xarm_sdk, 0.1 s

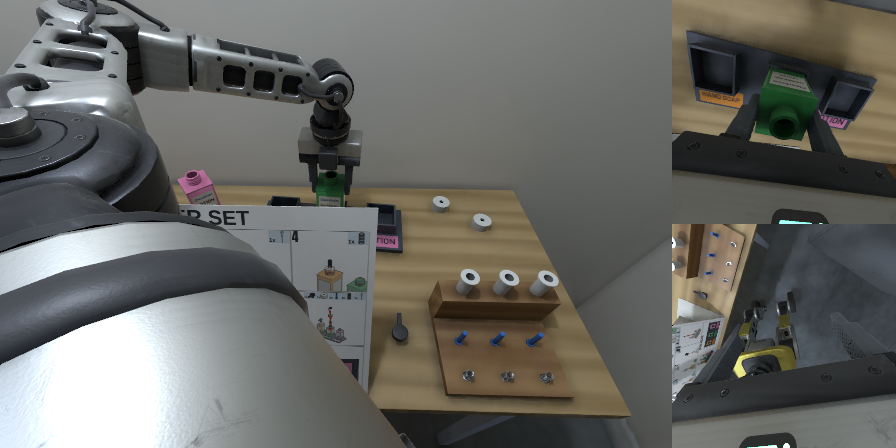R 277 -170 404, 0 0 -100, 0 -100 0, 110. L 375 437 112, 0 0 -100, 71 -70 0, 55. Base. Head 52 49. Camera 89 61 533, 41 52 -75, 78 -62 0
right.set_servo_cartesian([276.5, -169.6, 403.9, 179.9, -0.2, -0.1])
right.set_gripper_position(850)
left.set_servo_cartesian([374.8, 437.5, 111.9, -179.8, 0.1, 45.6])
left.set_gripper_position(429)
base.move(0.0, 0.0, 0.0)
head.move(51.5, 48.7)

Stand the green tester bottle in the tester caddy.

right.set_servo_cartesian([276.4, -169.6, 403.9, 179.9, -0.2, -0.1])
left.set_servo_cartesian([374.2, 436.7, 107.9, -179.8, 0.2, 45.6])
left.set_gripper_position(351)
base.move(-0.2, 0.0, 0.0)
head.move(51.4, 48.6)
